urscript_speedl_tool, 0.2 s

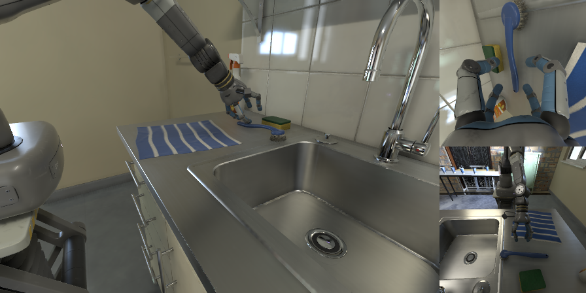R 95 158 685, 59 73 33, -80 48 37, 60, tips 0 -37 123, 36 0 123, 0 36 123, -36 0 123. Camera 1150, 0 38 93, 100 0 0

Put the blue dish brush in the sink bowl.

speedl(in_tool([0.000, -0.004, 0.057, 0.00, 0.00, 0.00]), a=5)
rq_move(134)
set_thumb([0.000, 0.000, 0.000])
set_index([0.000, 0.000, 0.000])
set_middle([0.000, 0.000, 0.000])
set_ring([0.000, 0.000, 0.000])
